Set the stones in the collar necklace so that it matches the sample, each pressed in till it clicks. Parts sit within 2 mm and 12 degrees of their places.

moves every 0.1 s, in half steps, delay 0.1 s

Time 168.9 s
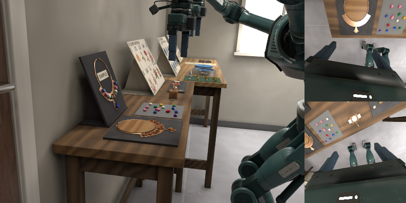C515 R550506574499600500538500592110e605478619 L523521467500600500538499593110e584468424

hold
B500501501
B501504502
B503509504
B505513505
B506517507
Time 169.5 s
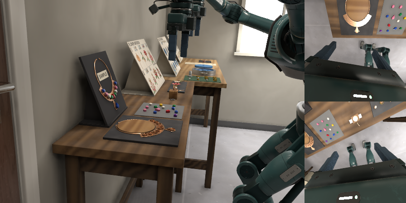C515 R549506572499600500538500593110e603478618 L522521465500600500537500593110e583468422

B507521509
B508524511
B509527513
B509530514
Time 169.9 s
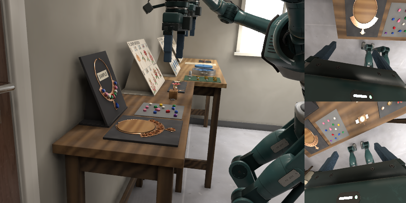C515 R540506560499600500535500594110e592478606 L517521453500600500535500594110e579468410

B510533514
B511535515
B512537516
B512538517
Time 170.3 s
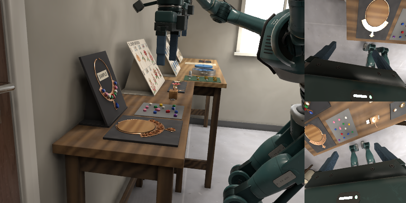C515 R531506546499600500531500595110e582478595 L512521437500600500531500595110e576468398

B512538517
B512538517
B512537517
B512537517
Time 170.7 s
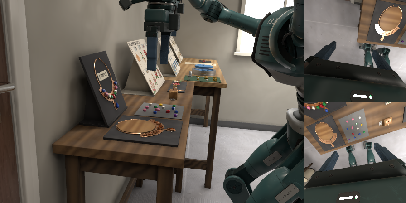C515 R517506523499600500526500597110e564478573 L505521414500600500525500597110e570468376

B511536516
B511534515
B510531514
B509528513
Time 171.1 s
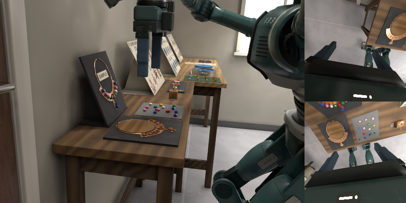C515 R508506506499600500521500598110e554478560 L500521396500600501521499598110e568468364

B508526511
B508523510
B507519509
B505514507
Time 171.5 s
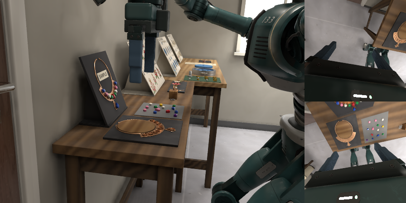C515 R501506491499600500518500598110e545478547 L497521381500600501518499598110e566468352

B503510504
B502507503
hold
hold
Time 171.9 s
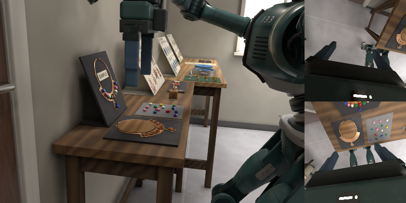C515 R499506485499600500516500599110e542478542 L496521375500600500516499599110e565468346

hold
hold
hold
hold
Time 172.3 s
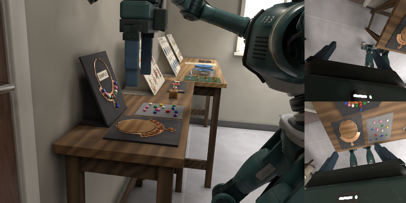C515 R498506485499600500516500599110e542478542 L496521375500600500516500599110e565468346

hold
R502508507500496500460
R505518514500494498460e505502520
R506532524500490498460e512494534
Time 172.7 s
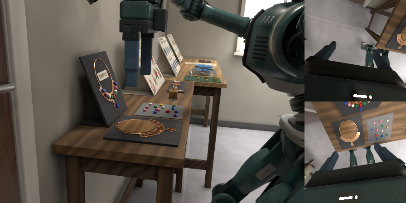C515 R499506485499600500515500599107e542478542 L496521375500600500516500599110e565468346

R507542531500484500460e516494543
R509556537500482500460e514512549
R511564540500480500460e512528550
R510570542500480500460
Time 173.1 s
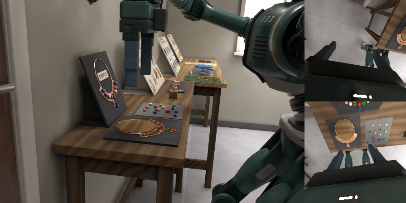C515 R500517493500600500503500600067e545480554 L496521375500600500516499599110e565468346

R512574542500480500460
R512582542500480500500
R510588542500480500500
R510596542500480498500e520544542
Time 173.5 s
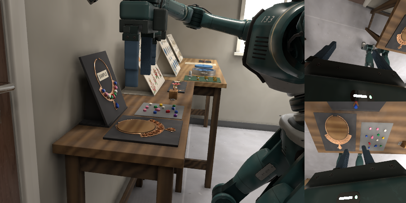C515 R503534502499600500488500599031e548491564 L496521375500600500516499599110e565468346

R512602542500480498500
R510608544500480500500
R510612542500480500500
R511604538500482500500
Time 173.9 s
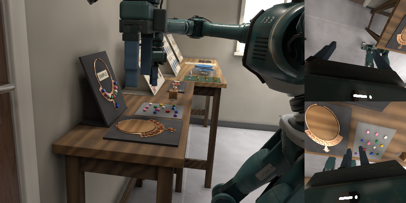C515 R505554510500600500474500597022e551499570 L496521375500600500516499599110e565469346

R510590533500486500500
R506568524500490500500
R504544516500492500500
R502520507
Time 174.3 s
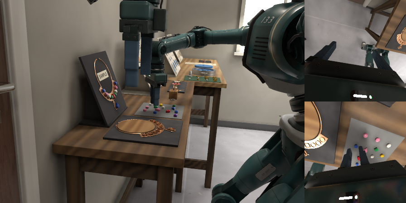C515 R507574517500600500464500593022e555508574 L496521375500600500516500599110e565469346

R500506502
hold
R500500500
R500502500
R500512498
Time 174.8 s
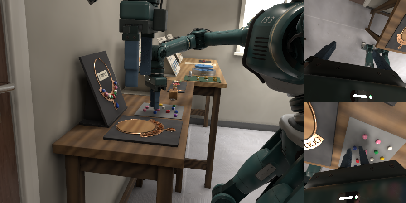C515 R507577518500600500462500592022e556510575 L496521375500600500516500599110e565469346

R501522496
R500522498
R500516500
hold
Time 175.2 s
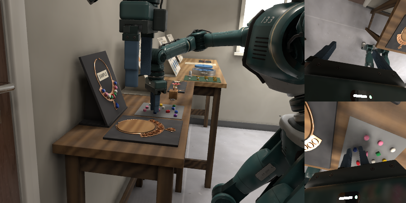C515 R507580518500600500462500593022e555511574 L496521375500600500516500599110e565469346

hold
R500500498500500500485
hold
hold
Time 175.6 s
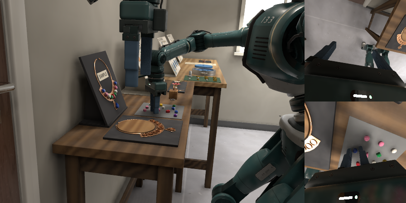C515 R507581518500600500462500593020e555512574 L496521375500600500516500599110e565469346

hold
R500498500
R500490500
R500480500
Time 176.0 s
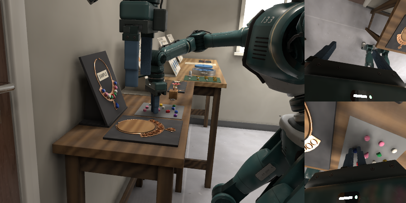C515 R507581518500600500462500592012e555512574 L496521375500600500516500599110e565469346

R498468491
R497462481
R494468459
R490480440
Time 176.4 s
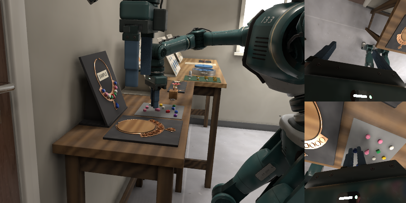C515 R506574515500600500462500593012e554509573 L496521375500600500516500599110e565469346

R487486420
R486488408
R486490401500500502500e459498426
R486494401e462492422
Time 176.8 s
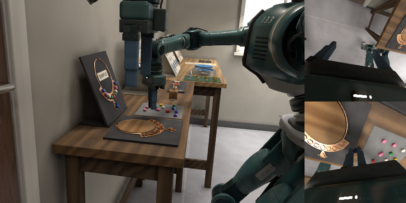C515 R504571497501600500462500593012e546509562 L496521375500600500516500599110e565469346

R485498403
R485502403
R486506401
R487512404
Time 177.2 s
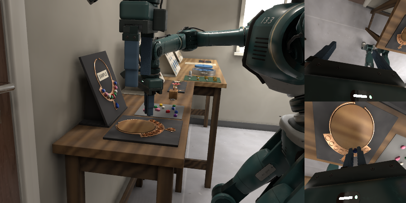C515 R501571475500600500462500593012e539509543 L496521375500600500516500599110e565469346

R487514412
R490514425
R493514445
R495512464
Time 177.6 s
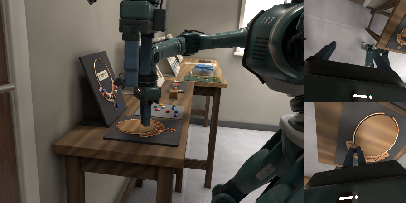C515 R499574457500600500462500592012e536512524 L496521375500600500516500599110e565469346

R496506483
hold
hold
R500510502e500498500
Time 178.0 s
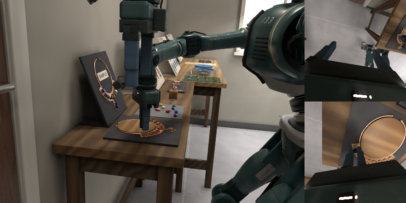C515 R498575454500600500462500592012e537513519 L496521375500600500516500599110e565469346

R500518502
R500518502
R502514500
R500510500
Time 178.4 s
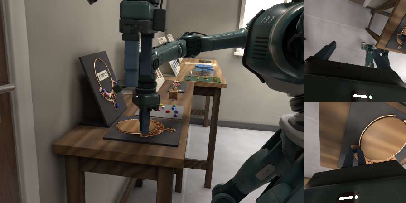C515 R498578454500600500462500593012e537513519 L496521375500600500516500599110e565469346

R500510500
R500510500
R500510500
hold
hold
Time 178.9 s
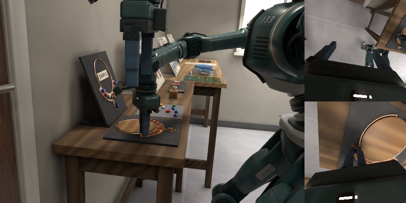C515 R498579454499600500462500592012e537514518 L496521375500600500516500599110e565468346

R500506500
R500502500
R500498500
R500496500
hold
R500496500
